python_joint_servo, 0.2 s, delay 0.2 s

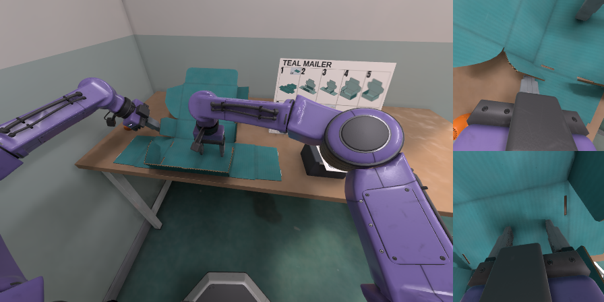R joints 120 -1 65 68 -32 -93 96, 541 61 17, 14 -2 -99, -12 -99 0, 70. L joints 119 56 67 80 -32 -77 -52, 624 276 65, 33 -49 -81, -94 -7 -34, 0. Torso joints 507. Base. Head 1 45. Camera 129 1 426, 71 1 -70, 1 -100 0
right.servo_j([2.099, -0.026, 1.142, 1.193, -0.560, -1.622, 1.678])
right.gripper.move(0.070)
left.servo_j([2.073, 0.981, 1.171, 1.400, -0.551, -1.340, -0.913])
left.gripper.move(0.000)
torso.move(0.507)
base.move(0.000, 0.000, 0.000)
head.move(0.012, 0.781)

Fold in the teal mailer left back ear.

right.servo_j([2.087, -0.030, 1.134, 1.193, -0.569, -1.610, 1.675])
left.servo_j([2.089, 0.909, 1.154, 1.543, -0.660, -1.213, -0.761])
torso.move(0.506)
head.move(0.012, 0.780)
